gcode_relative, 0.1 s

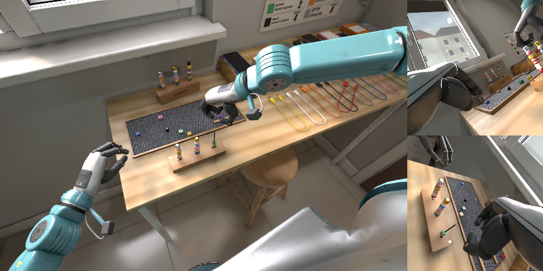R 471 -251 97, 0 0 -100, 85 52 0, 9, tips 18 30 106, 18 64 108, 6 44 74. L 519 21 55, 50 -64 -59, -54 30 -78, 2, tips 15 -38 124, 21 -55 125, 4 -56 125. Base. Camera 167 -36 521, 52 -29 -80, -49 -87 0

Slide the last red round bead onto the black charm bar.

T1 G91 G1 X8.4 Y-7.0 Z-0.1 A0.0 B0.0 C-3.6 S9.1
T2 G91 G1 X0.0 Y0.0 Z0.0 A0.0 B0.0 C0.0 S2.3
